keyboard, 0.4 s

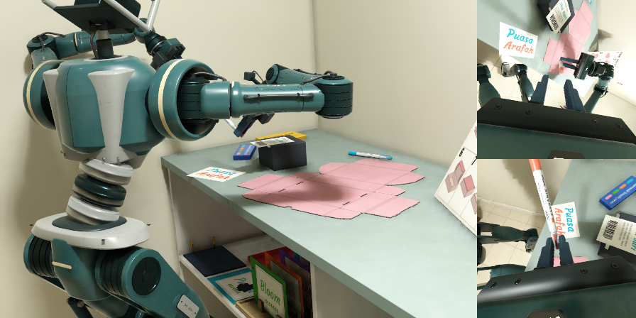R -26 393 1827, -56 73 40, 58 0 82, 11. L -169 254 1936, 59 71 -39, 58 -71 -40, 32. Base. Camera 1338, -2 25 97, 100 8 0

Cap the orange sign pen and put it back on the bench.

R> d44 f5 s78 k5 e5 l4 x11
